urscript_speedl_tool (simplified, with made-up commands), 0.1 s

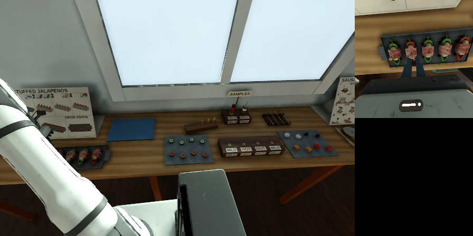R -631 636 442, 0 100 0, 100 0 7, 11. Base. Head -96 45. Camera 1573, 0 71 71, 100 0 0

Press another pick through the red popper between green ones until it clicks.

speedl(in_tool([-0.003, -0.029, 0.028, 0.00, 0.00, 0.00]), a=5)
rq_move(255)
set_base([0.000, 0.000, 0.00])
set_head([0.00, 0.00])
